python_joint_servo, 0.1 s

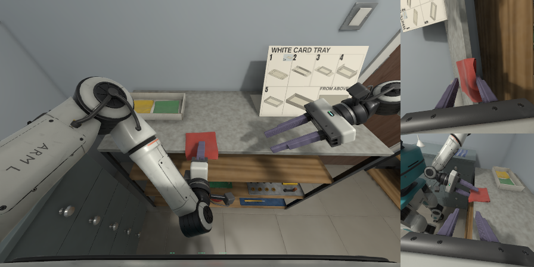R joints 101 77 -110 102 -37 64 -81, 417 -227 1010, 1 79 -61, 100 -1 -1, 50. L joints 90 -9 -137 116 -163 105 55, 452 -6 903, 94 -6 -33, -33 0 -94, 52. Torso joints 383. Base. Head 0 49. Camera 148 0 1350, 66 0 -75, 0 -100 0
right.servo_j([1.768, 1.339, -1.925, 1.789, -0.645, 1.116, -1.415])
right.gripper.move(0.050)
left.servo_j([1.563, -0.155, -2.387, 2.030, -2.840, 1.831, 0.955])
left.gripper.move(0.052)
torso.move(0.383)
base.move(0.000, 0.000, 0.000)
head.move(0.000, 0.848)

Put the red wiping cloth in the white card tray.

left.servo_j([1.567, -0.155, -2.380, 2.043, -2.835, 1.842, 0.954])
left.gripper.move(0.046)
